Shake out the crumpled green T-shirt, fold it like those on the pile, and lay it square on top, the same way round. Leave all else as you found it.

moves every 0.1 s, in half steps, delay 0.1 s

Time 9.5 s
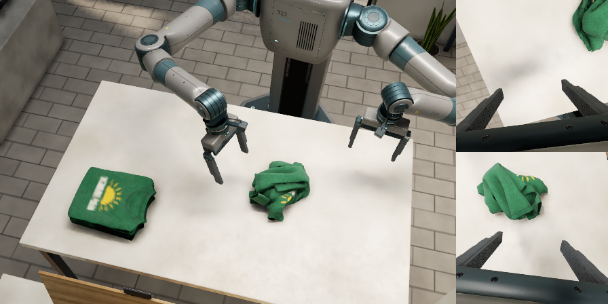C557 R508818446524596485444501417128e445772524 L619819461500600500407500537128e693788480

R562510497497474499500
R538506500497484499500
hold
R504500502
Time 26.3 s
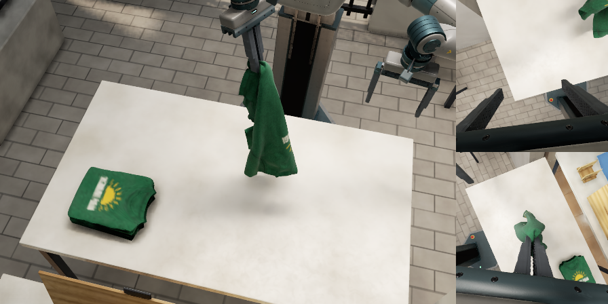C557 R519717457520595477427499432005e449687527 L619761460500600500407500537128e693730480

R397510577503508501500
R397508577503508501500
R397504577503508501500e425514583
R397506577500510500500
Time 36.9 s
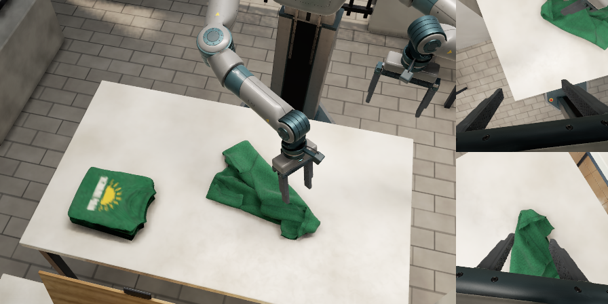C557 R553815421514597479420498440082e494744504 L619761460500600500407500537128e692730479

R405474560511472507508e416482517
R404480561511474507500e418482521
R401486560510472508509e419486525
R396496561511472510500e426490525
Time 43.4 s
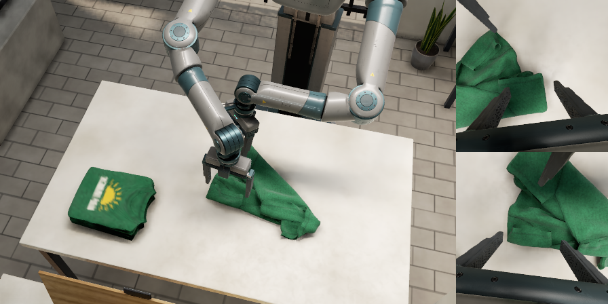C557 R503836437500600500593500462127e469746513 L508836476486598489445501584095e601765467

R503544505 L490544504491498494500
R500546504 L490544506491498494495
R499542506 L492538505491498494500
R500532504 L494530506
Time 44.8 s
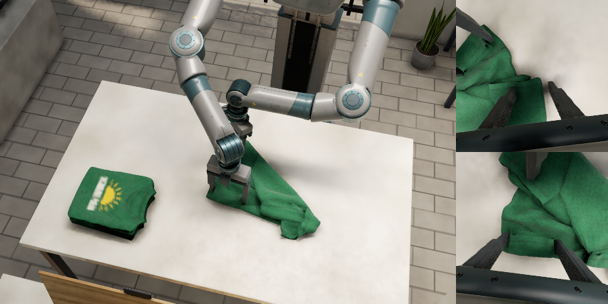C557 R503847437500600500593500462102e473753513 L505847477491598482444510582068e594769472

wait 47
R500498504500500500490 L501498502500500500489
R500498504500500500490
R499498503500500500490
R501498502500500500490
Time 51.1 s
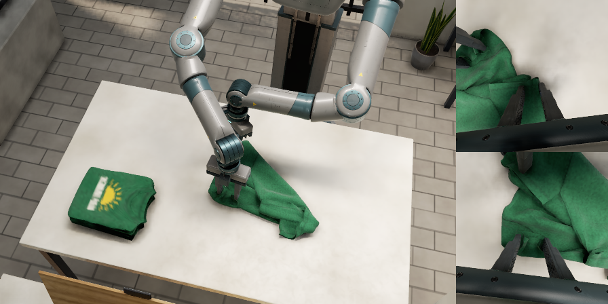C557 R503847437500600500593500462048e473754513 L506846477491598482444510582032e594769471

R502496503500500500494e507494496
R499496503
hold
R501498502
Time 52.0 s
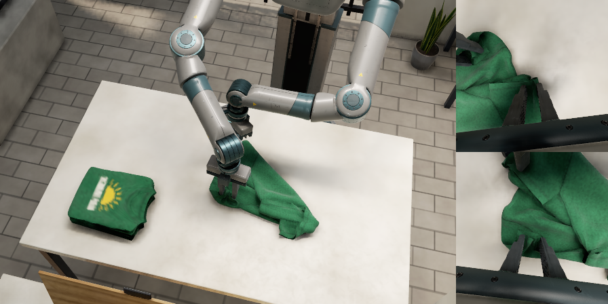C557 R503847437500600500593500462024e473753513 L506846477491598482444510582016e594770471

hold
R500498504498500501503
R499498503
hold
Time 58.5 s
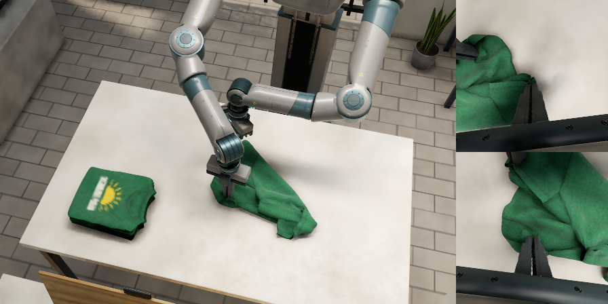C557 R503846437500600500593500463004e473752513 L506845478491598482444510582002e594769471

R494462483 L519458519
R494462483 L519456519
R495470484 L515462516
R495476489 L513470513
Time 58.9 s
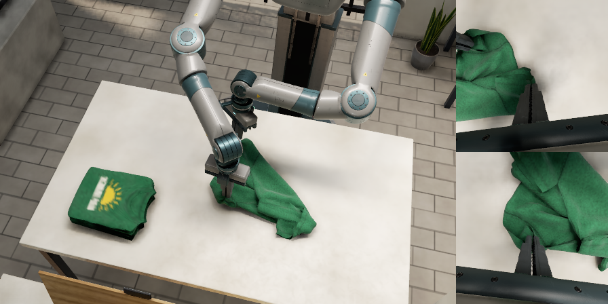C557 R502840434500600500593500463004e474749511 L509838480490598482444510583002e597767469

hold
L505490504
hold
hold
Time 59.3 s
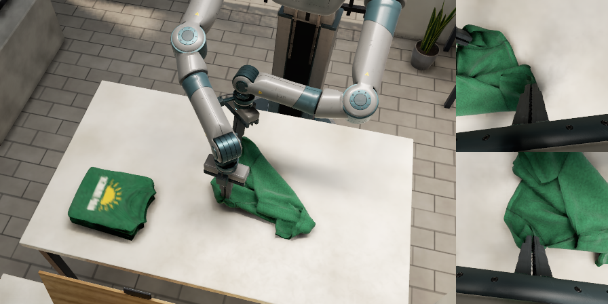C557 R502838432500600500593500462004e475748511 L510836481491598482444510582002e598766469

hold
R494490499497502499500 L507486507502498499500e500490496
R488480496496506500500 L516472514503496498500e502484492
R477468491494508502500 L529456524507494496500e509480487
R471458488493512504500 L540446534508492495500e516482488
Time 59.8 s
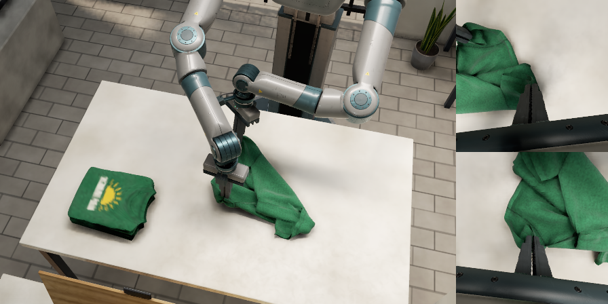C557 R501837432500600499592499461004e474747511 L511834482491598483444510582002e598765468

R464456485492514505500 L553442542510492494500e520482487
R462458484489516505500 L560442547512490493500
R456468483487518506500 L568456547514488491500
R451480482485518507500 L571472549515488490500
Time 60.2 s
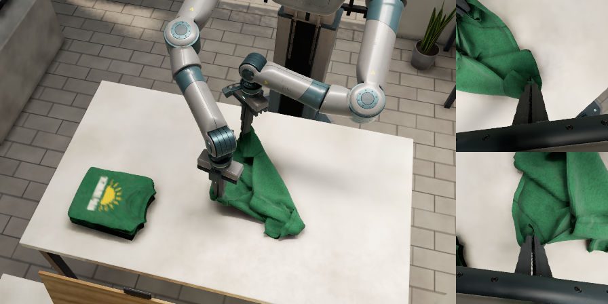C557 R495831429497600494589500455004e469743512 L519825488495599487440507580002e601762466

R449494483486518509500 L576494549516490488500
R450504484486516509500 L579512547516492488500
R450512489488516507500 L577524544515494490500
R451520490488514507500 L576532542514494491500
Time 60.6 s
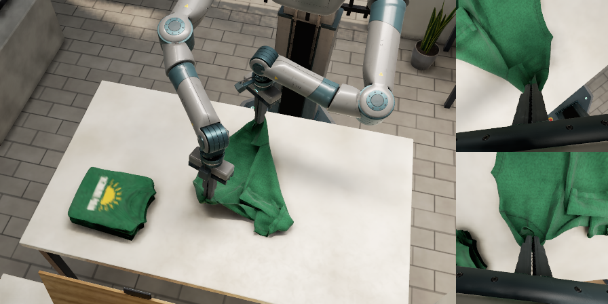C557 R487829426492599487584500446004e465742513 L531823495501600495436504576002e608763465

R451528490490514506500 L571540541512496493500
R456534490490514506500 L566548537512496493500
R465532494492510505500 L553544528510496494500
R475526497493508504500e510512496 L539536520508498495500
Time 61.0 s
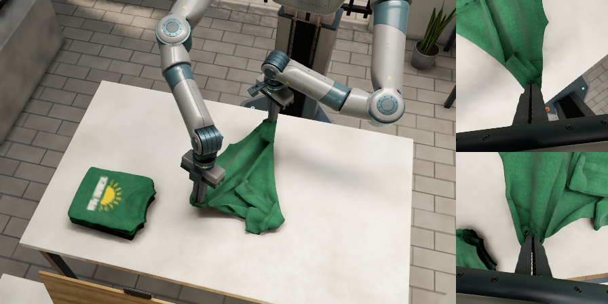C557 R479834424487598482579499439004e464745515 L543829502505600503434502575002e617769466

R486516500e510506496 L524520511505498497500
L513510509
hold
hold
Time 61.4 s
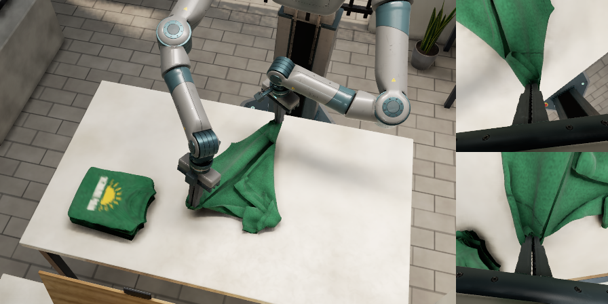C557 R476838423485597480577499437004e464746515 L548834504508600506433500574002e621772468

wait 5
L499498503
hold
hold
hold
L501498502
hold
R501500502 L503504501
R506506501 L505512497
R512516500 L509526492
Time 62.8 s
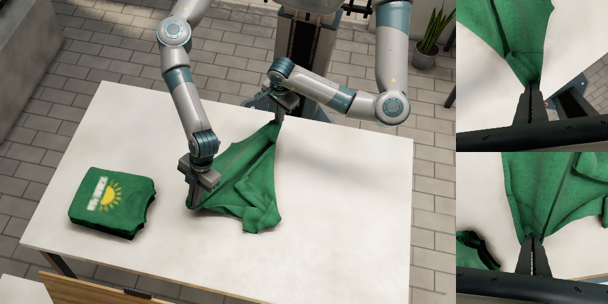C557 R476838423485597480577499437004e464746515 L548834504508600506433500574002e621772468

R518526495 L512536485
R522534493 L515546483
R525536491 L515550483
R523532492 L515548483e523508507
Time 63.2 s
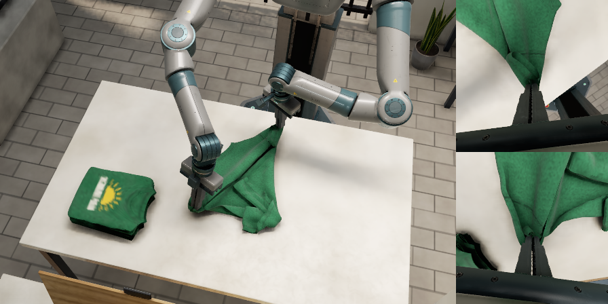C557 R478842422485597481577499437004e468749514 L550840501508599507433500574002e624773469

R518526495 L513538487
R513518499 L510526489
L505514497
hold
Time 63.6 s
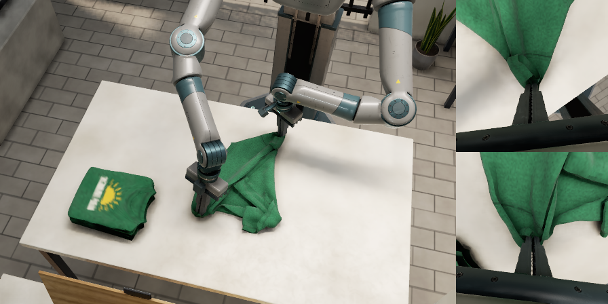C557 R481847421485597480577499437004e473752513 L552847499508599507433500574002e628775470

hold
hold
hold
hold
R501496502500500500526 L499498503500500500522
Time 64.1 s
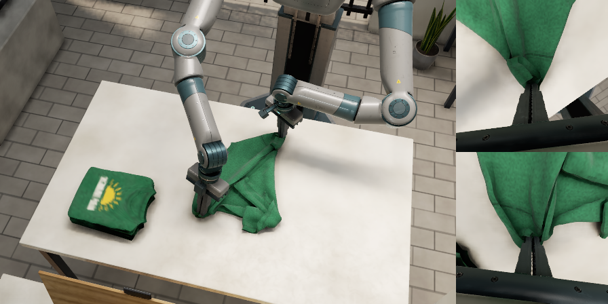C557 R482847421485597480577499437004e474752512 L552847498508599507433500574002e628775470

R501494502500500500540 L499496503500500500540
R501492502500500500540 L500494500500500500522
R501490502500500500526 L500492500
R501486502 L500488500
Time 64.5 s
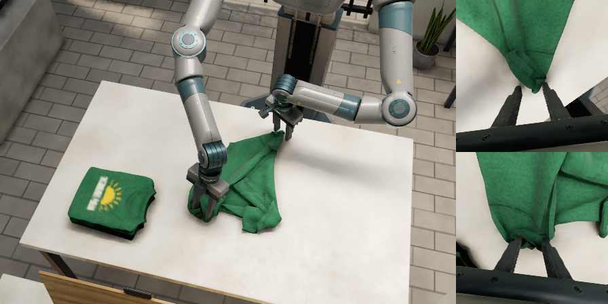C557 R482847420485597480577499437058e474752512 L552847498508599507433500574045e628775470

R501484502 L498488501
L498490501
hold
hold
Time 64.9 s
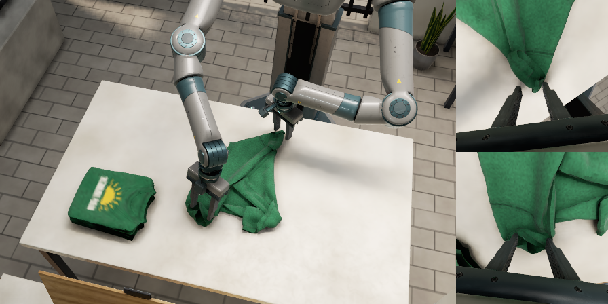C557 R482845420485597480578499437060e474751512 L552846498508599507433500574045e628774469

L501496502
hold
hold
R500484504 L498486501500500500503
R502468506 L498472501500500500509
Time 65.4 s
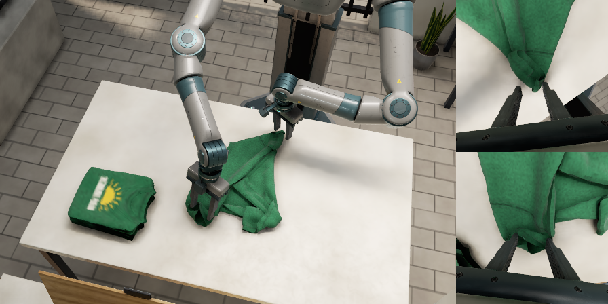C557 R482845420485597480577499437060e474751512 L552845498508599507433500574045e628774469

R501448509 L496452498
R504434514500500500504 L492436495498500501506
R505430523504502495500 L480430491497496502500
R507432533509504492500 L468432490494494506505
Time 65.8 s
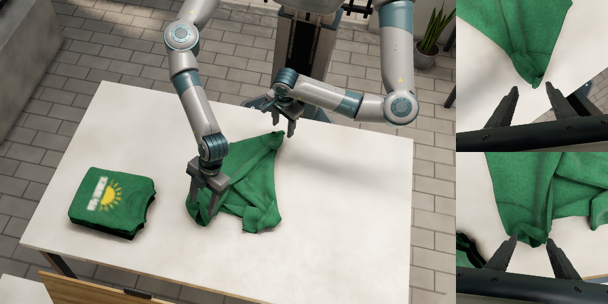C557 R482837421485597480577499437064e469747513 L551838497507600506433500574060e627771468

R509444549512506490500 L451442486493492507500
R511454559512506490505e461472513 L440452484493492507503
R509464570512506490500 L431462480493492507500
R508472573511506491500 L430472478493492504500
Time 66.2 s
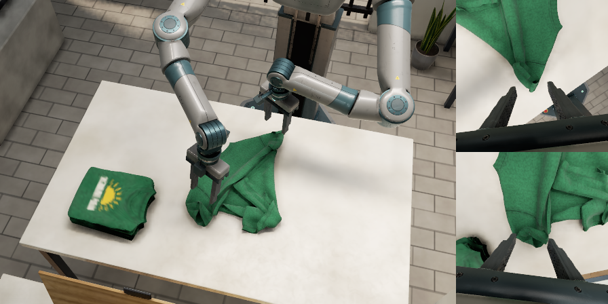C557 R484828429489598486575499434069e462742515 L543828495503600503429500571068e622767466

R505478568510506494500 L438482480493492504500
R505486553508504495500 L449488483
R504492536 L469494489
R505496518503500498504 L485496495499500503505
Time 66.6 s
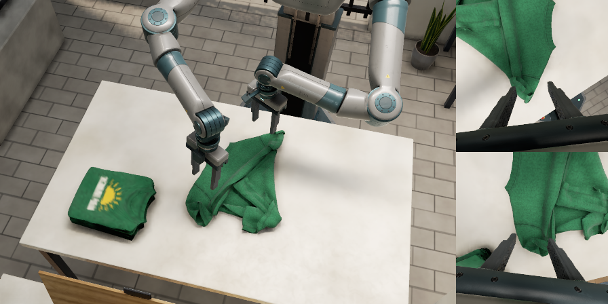C557 R485825439493599491573499432069e454739519 L533825491501600500427501568068e613765465

R503498508
L501498502
R501498502500500500497
L502500503500500500505
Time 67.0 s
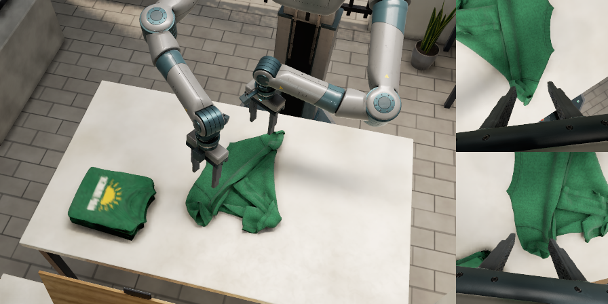C557 R485825440494599492573499432073e453739520 L532825491500600500427500568068e612765465

L501500502500500500497
hold
L501498502
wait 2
R495500508502496499503 L502500503500504500500
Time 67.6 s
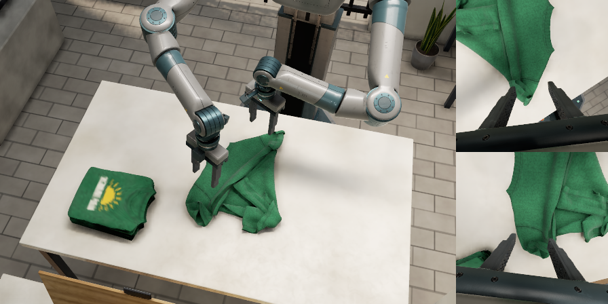C557 R485825440494599492573499432070e453739520 L532825491500600500427500568070e612765465

R489504512502492499494 L502504506500512500494
R480512517503486498500 L502510511500522500500
R475520520505480497487 L500516514500530500496
R475528520505476497500 L500524514500534500500e494498499
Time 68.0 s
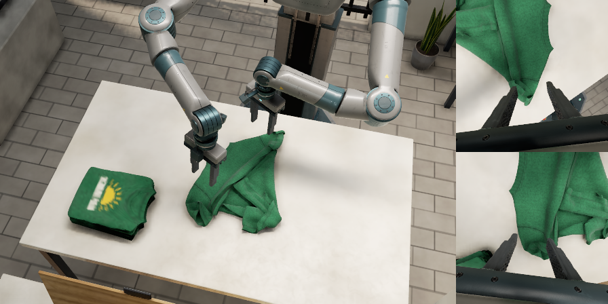C557 R483825441494600493576500435064e451739521 L532826492500600500431500572064e612765465

R476534518507476496496 L501532513500536500496
R479538516507476496500 L503540512500536500500
R484542515507476496496 L502544511500536500496
R490546514505476497500 L503548508498536501500
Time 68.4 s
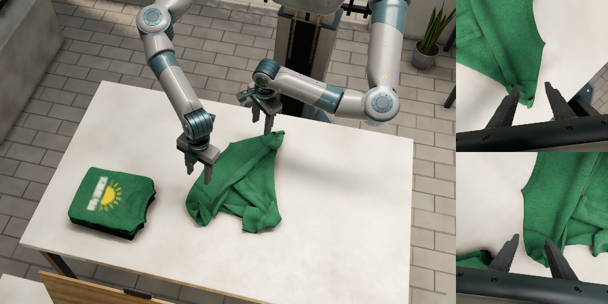C557 R479831444498600496584500446056e449743523 L532831494501600500447500585056e612766465

R493550511505476497500e517526497 L500550507498536501500
R497558507503482498500 L499556506500526500500
R498562504 L499560506500516500500
R498554501 L500554504
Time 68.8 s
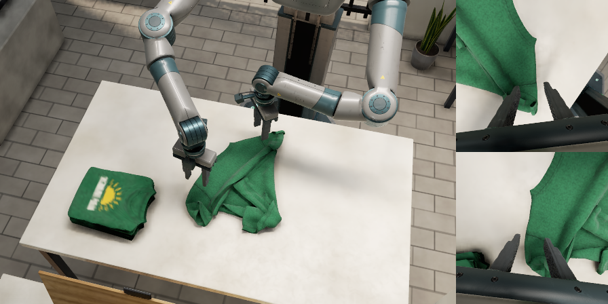C557 R478840446500600499591499458052e451747524 L532840495500600500465501593052e611768467

R501542502500498500503 L502544503500502500503
R501524502 L501526502
R499510503500500500495 L501512502498500501496
hold
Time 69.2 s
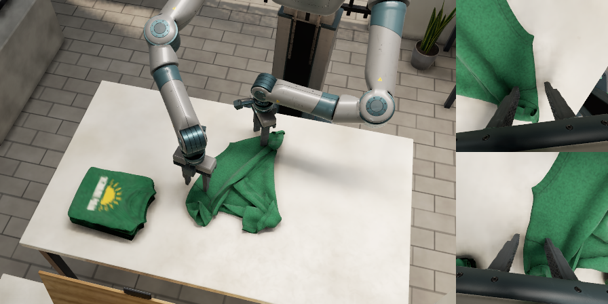C557 R477848446501600500591499460055e454752523 L532848495501600500467500594055e611772469

hold
hold
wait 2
R502500503 L501500502
R502502503 L501502502
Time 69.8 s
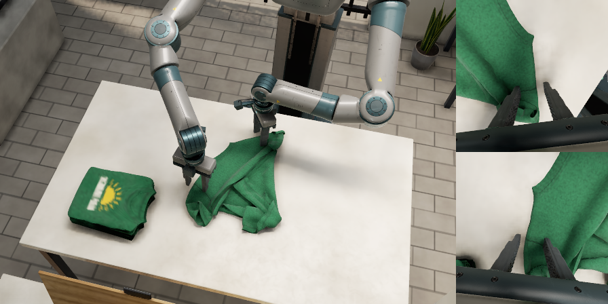C557 R477848446501600500591499459050e454752523 L532849495500600499467501595051e612772469

R501504502 L501504502
R501504502 L501504502
R501504502 L501504502
R501504502 L501504502
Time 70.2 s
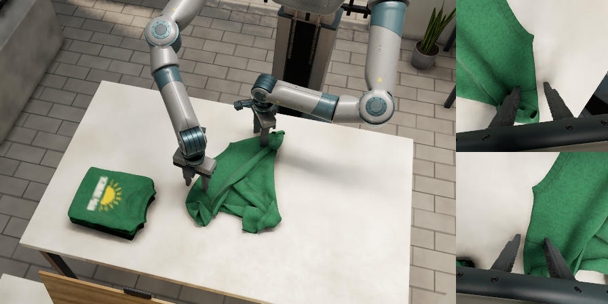C557 R477849446501600500591499459050e454753523 L532849495500600499467501594051e612773469

R501506502 L501504502
L501506502
R501504502
hold
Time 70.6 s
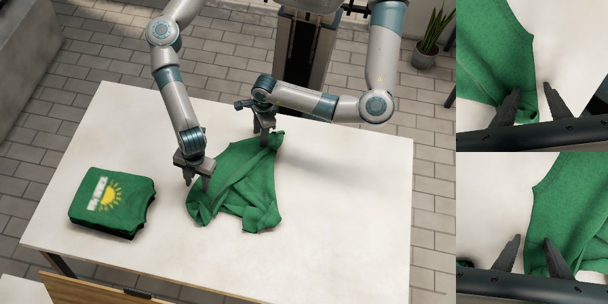C557 R477850446501600500591499459050e455753523 L532850495500600499467501594051e612773469

hold
R501504502498500501480 L501504502503500501479
hold
hold
R499502503501500502500 L502504503
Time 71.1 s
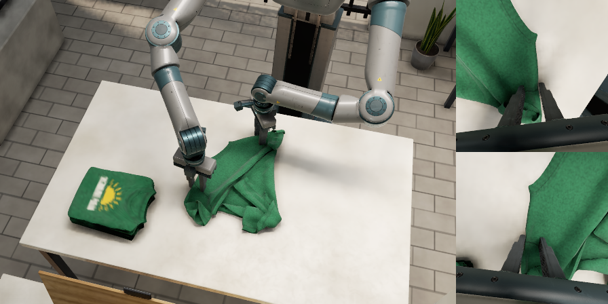C557 R478850446501600499591498459030e454753523 L532850495500600499467501594030e612773469

hold
R499504503 L502502503
hold
hold
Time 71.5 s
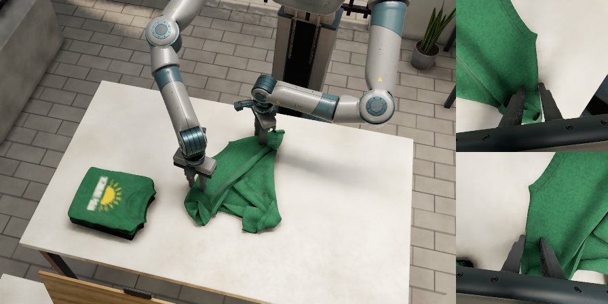C557 R478850446501600499591499460030e455753523 L532850495500600499467501594030e612773469

R498502504 L502504503
hold
hold
R499504503
L502502503
hold
L502504503
R499502503
hold
hold
R499504503
hold
L502502503
hold
L502504503
hold
R498502504
hold
hold
R499504503
L502502503
hold
L501504502
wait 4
L502502503
hold
hold
R499502503 L501504502
hold
hold
R499504503
hold
hold
L502502503
hold
L501504502
hold
hold
R499502503
R499502503501500502490 L502502503500500500490
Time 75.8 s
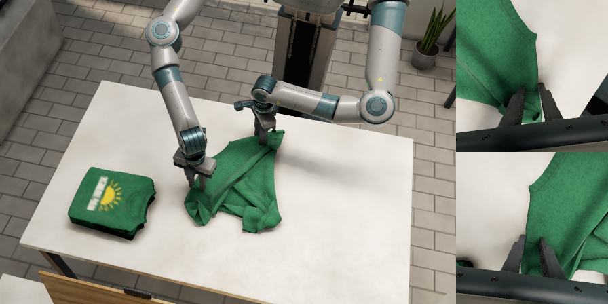C557 R478850446501600499591499460030e455753523 L532850495500600499467501594030e612773469

R499504503501500502490 L502504503500500500490
R498504504501500502490 L502504503500500500490
L502502503502500499490
R498504504
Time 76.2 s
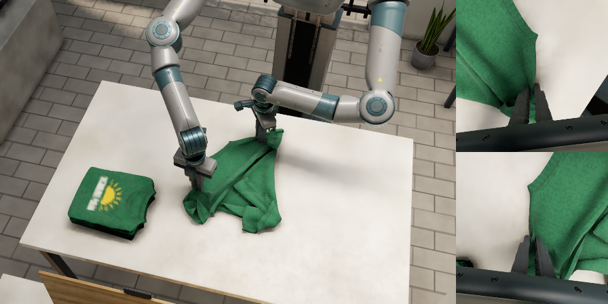C557 R478850446501600500591499460011e455753523 L532850495500600499467501594010e612773469

L500504504
R498502504500500500494 L500504504500500500495
R498504504500500500494 L502504503500500500495
hold
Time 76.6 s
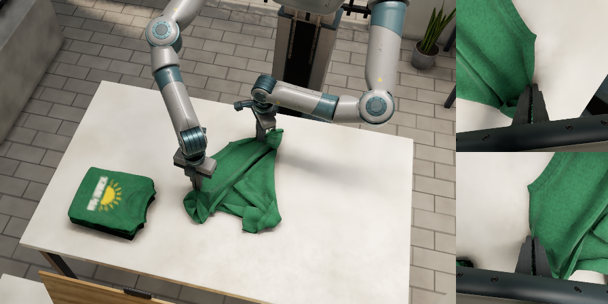C557 R478850446501600500591499460003e455753523 L532850495500600499467501594004e612773469

hold
hold
R499502503
hold
R499504503
L502502503
hold
L502504503
hold
hold
R498502504
hold
R499504503
R499504503
L502502503
hold
L502504503
hold
R499502503
hold
hold
R499504503
hold
L502502503
hold
L502504503
R499502503
hold
hold
R499504503
hold
L502502503
hold
L502504503
R499502503
hold
hold
R499504503
hold
L502502503
hold
L502504503
R499502503
hold
hold
R499504503
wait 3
R500492504 L502492503
R500480504 L504478502503500501500
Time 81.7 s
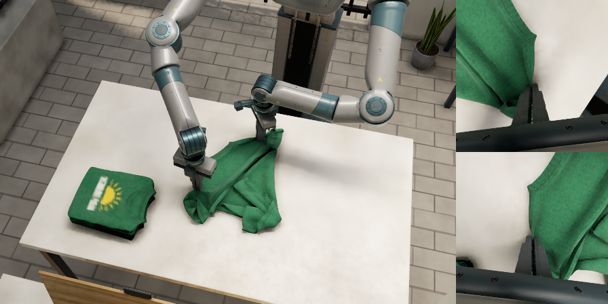C557 R478850446501600500591499460003e455753523 L532850495500600499467501594004e612773469

R502462503 L503458501
R504444502 L502442499
R506434506499500503500 L503434498
R506430506 L504432500
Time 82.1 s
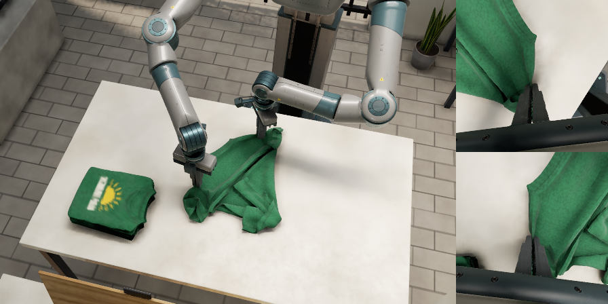C557 R478844446501600500591499460003e453751524 L532843495500600500467500594003e612771468

R508430505 L503432498
R507432503 L503434498502500499500
R505440504e494466494 L502444496
R505454504 L502456496
